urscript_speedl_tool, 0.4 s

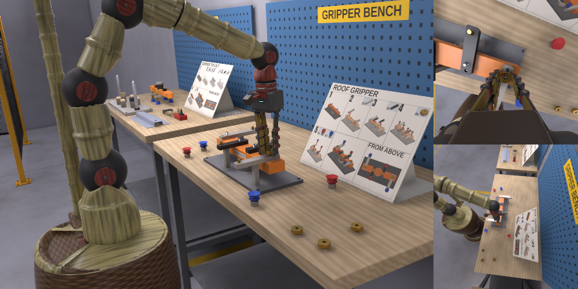R 129 399 1242, 1 100 0, 72 -1 -70, 28. Base. Camera 521, -2 29 96, 100 8 0

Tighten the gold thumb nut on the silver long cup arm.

speedl(in_tool([0.004, -0.005, 0.000, 0.02, -0.01, 2.21]), a=5)
rq_move(228)
set_base([0.000, 0.000, 0.000])
